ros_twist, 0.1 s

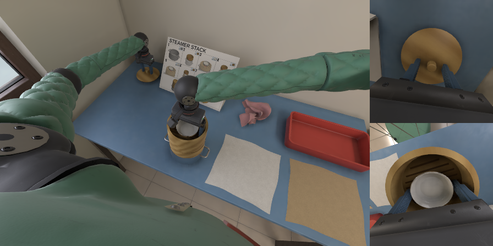R 458 176 196, 0 0 -100, 1 100 0, 99. L 858 655 36, 0 0 -100, 1 100 0, 55. Base. Head 25 55. Camera 130 38 752, 51 24 -82, 42 -91 0

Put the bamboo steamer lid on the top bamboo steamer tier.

right_twist: {linear: {x: 0.000, y: 0.000, z: 0.000}, angular: {x: 0.00, y: 0.00, z: 0.00}}
right_gripper: {position: 0.099}
left_twist: {linear: {x: 0.000, y: 0.000, z: 0.000}, angular: {x: 0.00, y: 0.00, z: 0.00}}
left_gripper: {position: 0.049}
cmd_vel: {linear: {x: 0.000, y: 0.000}, angular: {z: 0.00}}
head: {pan: 0.00, tilt: 0.00}
